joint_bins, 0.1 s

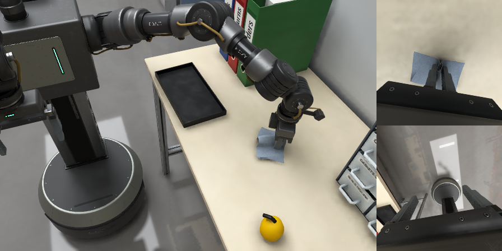R joints 149 -11 -135 78 -38 68 -172, 506 14 250, 0 0 -100, 0 -100 0, 110. L joints -58 140 2 54 -41 55 -14, 551 661 21, -1 0 -100, 82 -57 0, 13. Torso joints 590. Camera 1011 196 769, -62 22 -75, 34 94 0

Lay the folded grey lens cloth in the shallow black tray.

128 128 128 128 128 128 128 255 128 128 128 128 128 128 128 16 128
